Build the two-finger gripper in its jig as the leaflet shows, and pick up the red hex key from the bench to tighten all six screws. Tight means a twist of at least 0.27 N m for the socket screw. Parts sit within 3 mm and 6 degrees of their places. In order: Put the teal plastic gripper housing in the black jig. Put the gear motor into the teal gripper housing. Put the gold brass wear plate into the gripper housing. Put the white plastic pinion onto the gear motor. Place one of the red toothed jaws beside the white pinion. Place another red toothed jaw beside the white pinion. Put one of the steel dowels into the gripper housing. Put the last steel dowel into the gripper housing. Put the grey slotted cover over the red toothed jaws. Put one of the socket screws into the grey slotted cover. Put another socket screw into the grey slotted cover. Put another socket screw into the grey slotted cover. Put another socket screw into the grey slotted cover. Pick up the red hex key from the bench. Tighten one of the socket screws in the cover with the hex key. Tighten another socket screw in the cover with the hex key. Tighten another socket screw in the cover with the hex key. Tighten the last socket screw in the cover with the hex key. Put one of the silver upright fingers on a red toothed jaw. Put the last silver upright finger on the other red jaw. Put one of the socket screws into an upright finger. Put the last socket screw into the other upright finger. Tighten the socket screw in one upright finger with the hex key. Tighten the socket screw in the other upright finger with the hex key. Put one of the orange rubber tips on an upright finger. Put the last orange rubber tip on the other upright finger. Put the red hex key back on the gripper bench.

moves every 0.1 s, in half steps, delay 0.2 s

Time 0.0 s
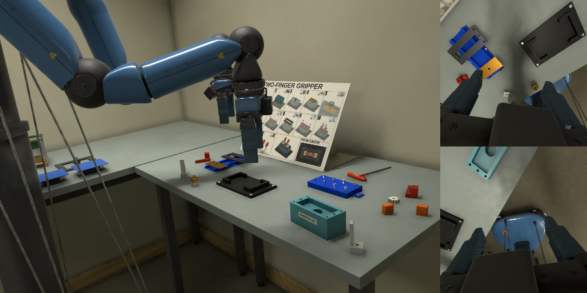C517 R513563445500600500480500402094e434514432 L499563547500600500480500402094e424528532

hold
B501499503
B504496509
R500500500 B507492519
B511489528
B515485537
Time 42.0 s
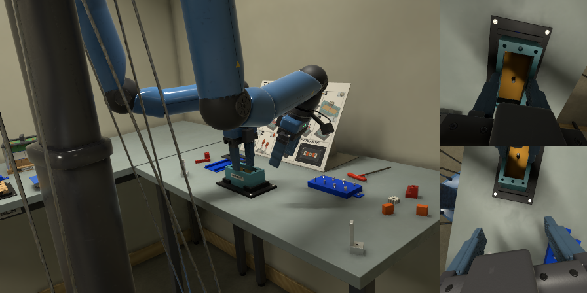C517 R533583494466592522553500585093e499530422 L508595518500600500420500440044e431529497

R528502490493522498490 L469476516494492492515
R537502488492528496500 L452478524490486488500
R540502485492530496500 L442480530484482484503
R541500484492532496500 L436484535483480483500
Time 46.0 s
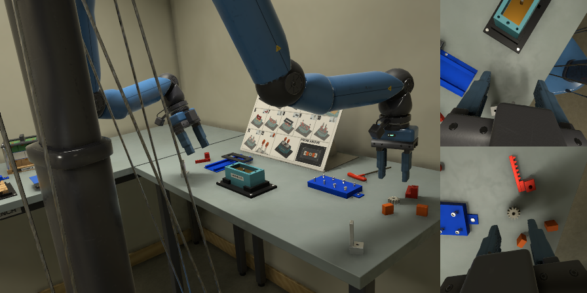C517 R599595468500600500578500437044e527523434 L474584538534591479447500415070e411529482

R503526500
R503532500500498500500
R501534502500498500496
R501530502
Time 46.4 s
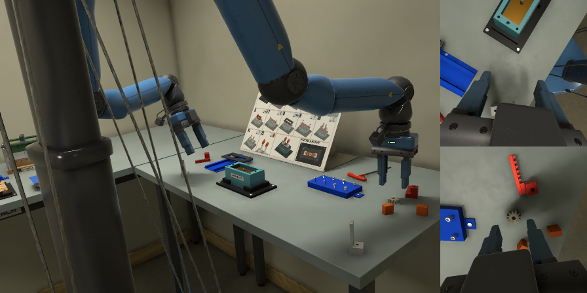C517 R599601468500600500578500438041e529523435 L474584538534591479447500415070e411529482

R500526500
R500520500
R500516500
R500512500
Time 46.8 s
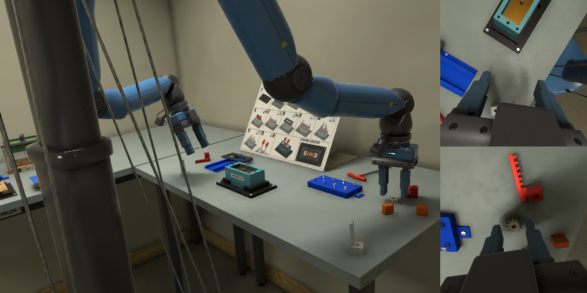C517 R599607468500600500579500438037e531521436 L474584538534591479447500415070e411529482

R500512500
R500508500
R500504500
hold
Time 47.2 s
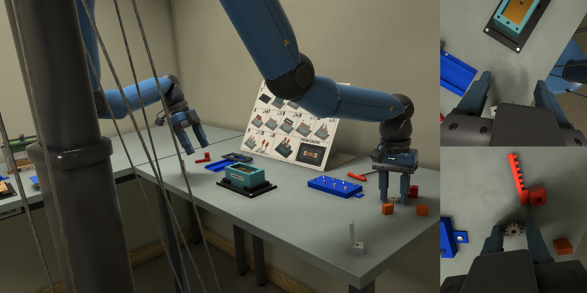C517 R600610468500600500579500438037e533521436 L474584538534591479447500415070e411529482

hold
hold
R500500500500500500486
hold
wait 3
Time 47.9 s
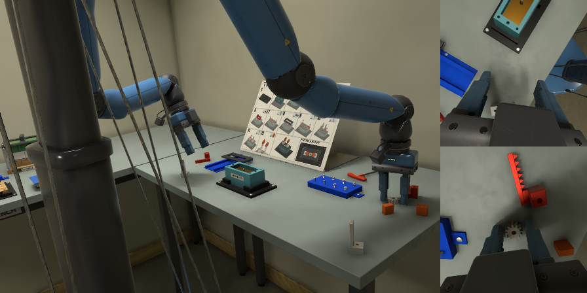C517 R600610468500600500579500438037e533521436 L474584538534591479447500415070e411529482

hold
hold
R499500498500500500495
hold
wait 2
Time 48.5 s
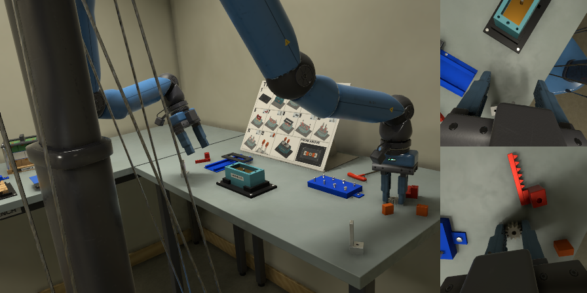C517 R600610468500600500579500438027e533521436 L474584538534591479447500415070e411529482

R498486501
R497472503
R491460502
R485450504
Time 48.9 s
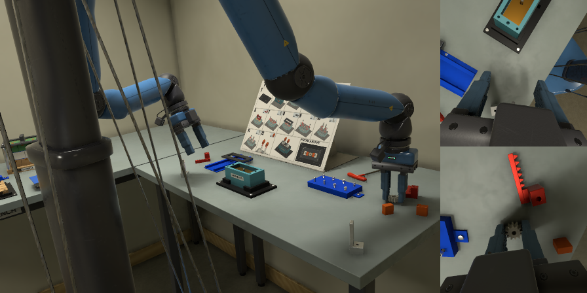C517 R599607468500600500579500438027e531522436 L474584538534591479447500415070e411529482

R472450513500502500500
R458458522500504500500
R442472530500504500500
R430486538501506502500
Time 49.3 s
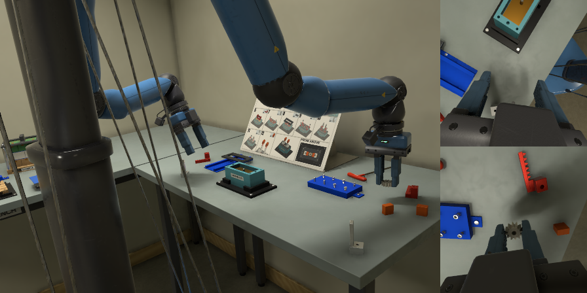C517 R593596471500600500578500437027e523525434 L474584538534591479447500415070e411529482

R424492543501508502500
R422494544498508501500
R421496542500506500500
R422496541501506502500
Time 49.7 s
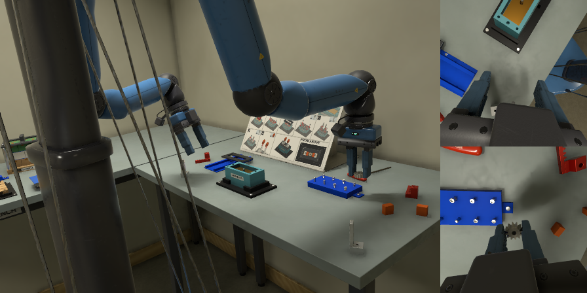C517 R579594479500600500575500433027e516527432 L474584538534591479447500415070e411529482

R422494541501508502500
R422492541501508502500
R422494541501506502500
R422494541501506502500
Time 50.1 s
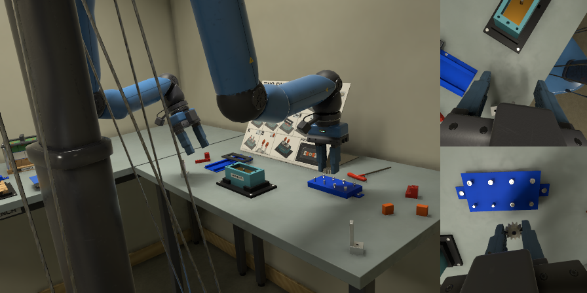C517 R560593489500600500570500429027e506529430 L474584538534591479447500415070e411529482

R424492543500506500500
R422494544500506500500
R422494544501508502500
R424494543500508503500
